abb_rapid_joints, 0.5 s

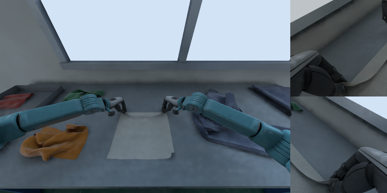R joints 68 42 -65 102 46 -49 45, 601 -118 20, 8 28 -96, 94 30 17, 0, tips 15 38 125, 22 51 126, 4 47 126. L joints 82 48 -85 104 46 -41 57, 594 129 19, 9 -28 -96, -94 30 -17, 0, tips 14 -40 125, 21 -51 126, 5 -50 125. Torso joints 204. Base. Head 0 40. Camera 198 0 467, 77 0 -64, 0 -100 0
T_ROB_R: MoveAbsJ [68.2,42.4,-65.5,101.9,45.6,-49.5,45.3], vmax, fine, tool0;
T_ROB_R: g_MoveTo 0.0;
T_ROB_R: Set_thumb [15.5,37.9,125.4];
T_ROB_R: Set_index [21.7,51.1,125.9];
T_ROB_R: Set_middle [4.3,47.1,125.5];
T_ROB_L: MoveAbsJ [81.8,47.6,-84.7,104.0,45.8,-40.7,56.6], vmax, fine, tool0;
T_ROB_L: g_MoveTo 0.0;
T_ROB_L: Set_thumb [14.2,-40.3,125.3];
T_ROB_L: Set_index [21.5,-51.4,126.0];
T_ROB_L: Set_middle [5.2,-50.0,124.9];
Set_torso [204.4];
Set_base [0.0,0.0,0.0];
Set_head [0.0,40.0];

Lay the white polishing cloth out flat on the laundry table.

T_ROB_R: MoveAbsJ [76.6,36.3,-67.0,92.7,59.3,-64.3,40.3], vmax, fine, tool0;
T_ROB_R: g_MoveTo 0.5;
T_ROB_R: Set_thumb [18.7,70.4,110.5];
T_ROB_R: Set_index [18.6,29.8,116.1];
T_ROB_R: Set_middle [5.1,36.8,119.4];
T_ROB_L: MoveAbsJ [89.6,41.3,-86.6,95.1,66.4,-53.6,46.8], vmax, fine, tool0;
T_ROB_L: Set_thumb [18.6,-72.5,110.6];
T_ROB_L: Set_index [18.7,-29.2,115.9];
T_ROB_L: Set_middle [4.9,-42.2,120.6];
Set_base [0.1,0.0,0.0];
